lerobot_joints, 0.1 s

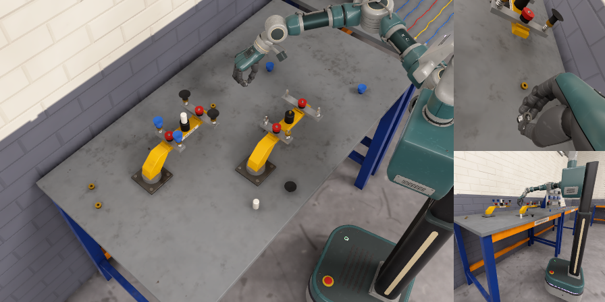R joints 95 43 -104 77 108 -44 -20, 662 -140 961, 1 0 -100, 67 74 1, 7, tips 15 36 124, 24 58 125, 7 58 126, -10 41 58, -21 40 53. Torso joints 692. Base. Camera 151 895 2155, 29 -50 -82, -88 -48 -2
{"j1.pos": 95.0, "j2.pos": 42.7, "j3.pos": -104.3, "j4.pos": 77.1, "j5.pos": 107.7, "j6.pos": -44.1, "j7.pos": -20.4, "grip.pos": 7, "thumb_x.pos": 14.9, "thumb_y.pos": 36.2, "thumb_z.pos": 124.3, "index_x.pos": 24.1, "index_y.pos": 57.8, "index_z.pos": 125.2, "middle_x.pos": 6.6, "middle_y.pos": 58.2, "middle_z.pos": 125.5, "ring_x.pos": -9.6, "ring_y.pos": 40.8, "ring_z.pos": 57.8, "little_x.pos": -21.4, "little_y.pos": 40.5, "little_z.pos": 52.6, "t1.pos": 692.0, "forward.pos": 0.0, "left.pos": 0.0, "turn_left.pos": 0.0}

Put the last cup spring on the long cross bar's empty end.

{"j1.pos": 100.9, "j2.pos": 48.3, "j3.pos": -105.4, "j4.pos": 88.1, "j5.pos": 105.9, "j6.pos": -46.7, "j7.pos": -14.4, "grip.pos": 0, "thumb_x.pos": 15.8, "thumb_y.pos": 46.5, "thumb_z.pos": 120.9, "index_x.pos": 22.9, "index_y.pos": 52.8, "index_z.pos": 123.6, "middle_x.pos": 6.3, "middle_y.pos": 52.5, "middle_z.pos": 123.2, "ring_x.pos": -9.7, "ring_y.pos": 41.4, "ring_z.pos": 56.7, "little_x.pos": -21.4, "little_y.pos": 41.4, "little_z.pos": 50.7, "t1.pos": 691.0, "forward.pos": 0.0, "left.pos": 0.0, "turn_left.pos": 0.0}
